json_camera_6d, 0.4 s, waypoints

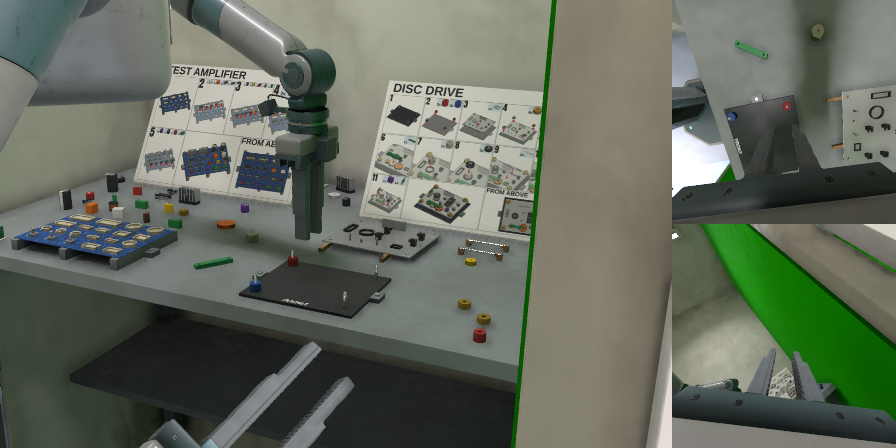R -13 130 696, 65 -62 44, 69 73 2, 30. L -46 8 1342, 0 95 31, 47 -27 84, 29. Base. Camera 512, 1 -95 -31
{"right": {"position": [-0.013, 0.130, 0.696], "rotation": [0.328, -0.289, -0.899, 0.688, 0.726, 0.018], "gripper": 0.030}, "left": {"position": [-0.046, 0.008, 1.342], "rotation": [-0.882, -0.148, 0.447, 0.470, -0.270, 0.840], "gripper": 0.029}, "base": [0.000, 0.000, 0.000]}

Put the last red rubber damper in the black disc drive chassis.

{"right": {"position": [-0.012, 0.130, 0.696], "rotation": [0.329, -0.288, -0.899, 0.688, 0.726, 0.019], "gripper": 0.030}, "left": {"position": [0.077, 0.045, 1.228], "rotation": [-0.882, -0.150, 0.446, 0.471, -0.269, 0.840], "gripper": 0.029}, "base": [0.000, 0.000, 0.000]}
